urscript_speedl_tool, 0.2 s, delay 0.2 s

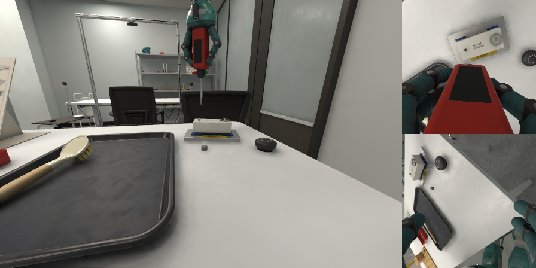R 369 -43 129, -47 77 44, 56 64 -52, 109, tips 0 -64 145, 12 63 146, -12 62 147. L 0 -82 506, 0 100 0, 90 0 -43, 35, tips 0 27 145, 12 -26 146, -12 -26 146. Base. Head 22 17. Camera 920, 0 30 96, 100 0 0

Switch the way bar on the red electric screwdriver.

speedl(in_tool([0.000, 0.000, 0.000, 0.00, 0.00, 0.00]), a=5) # right
rq_move(34) # right
set_thumb([0.000, 0.000, 0.000]) # right
set_index([0.000, 0.000, 0.000]) # right
set_middle([0.000, 0.000, 0.000]) # right
speedl(in_tool([0.001, 0.001, 0.014, 0.00, 0.00, -0.64]), a=5) # left
rq_move(213) # left
set_thumb([0.000, 0.000, 0.000]) # left
set_index([0.000, 0.000, 0.000]) # left
set_middle([0.000, 0.000, 0.000]) # left
set_base([0.000, 0.000, 0.00])
set_head([0.00, 0.00])
